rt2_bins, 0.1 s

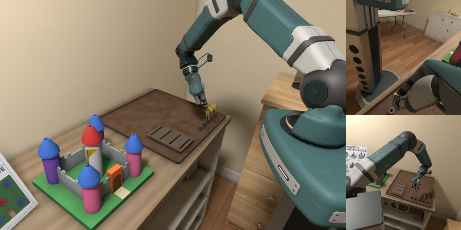R 239 -402 111, -50 -3 -87, 15 98 -12, 0, tips 15 37 125, 17 49 125, 7 43 70. Base. Camera 402 454 557, -4 -86 -51, -100 -1 9

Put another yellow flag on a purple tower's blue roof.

0 139 137 134 114 133 122 254 128 128 128 128 128 128 128 128 128 128 128 128
